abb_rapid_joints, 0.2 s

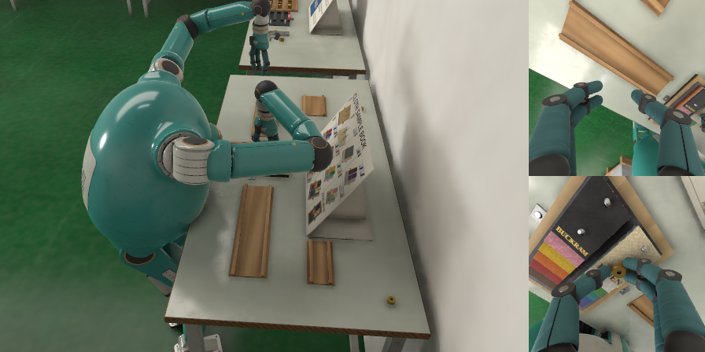R joints 99 31 -65 114 86 -99 165, 350 28 908, 0 0 -100, 47 -88 0, 17, tips 0 -17 145, 12 17 146, -12 17 146. L joints 80 89 -35 102 -79 109 -46, 450 380 1043, 0 0 -100, 13 -99 0, 40, tips 0 29 145, 12 -28 146, -12 -28 146. Torso joints 430. Base. Camera -58 -1113 1813, 26 72 -64, 94 -33 1
T_ROB_R: MoveAbsJ [99.3,30.8,-65.3,114.1,86.4,-98.7,165.1], vmax, fine, tool0;
T_ROB_R: g_MoveTo 16.8;
T_ROB_R: Set_thumb [0.0,-17.2,144.6];
T_ROB_R: Set_index [11.5,16.7,145.9];
T_ROB_R: Set_middle [-11.5,16.8,146.0];
T_ROB_L: MoveAbsJ [79.7,89.2,-35.2,102.2,-78.6,108.8,-45.9], vmax, fine, tool0;
T_ROB_L: g_MoveTo 39.9;
T_ROB_L: Set_thumb [0.0,29.2,145.5];
T_ROB_L: Set_index [11.5,-27.8,146.4];
T_ROB_L: Set_middle [-11.5,-27.8,146.5];
Set_torso [430.3];
Set_base [0.0,0.0,0.0];

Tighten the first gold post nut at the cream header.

T_ROB_R: MoveAbsJ [99.2,30.8,-65.4,114.0,86.3,-98.6,165.0], vmax, fine, tool0;
T_ROB_R: g_MoveTo 28.1;
T_ROB_R: Set_thumb [0.0,-23.3,145.7];
T_ROB_R: Set_index [11.5,21.6,147.1];
T_ROB_R: Set_middle [-11.5,21.5,147.0];
T_ROB_L: g_MoveTo 39.6;
T_ROB_L: Set_thumb [0.0,28.7,146.0];
T_ROB_L: Set_index [11.5,-27.4,146.3];
T_ROB_L: Set_middle [-11.5,-28.0,146.4];
Set_base [0.0,0.1,0.0];
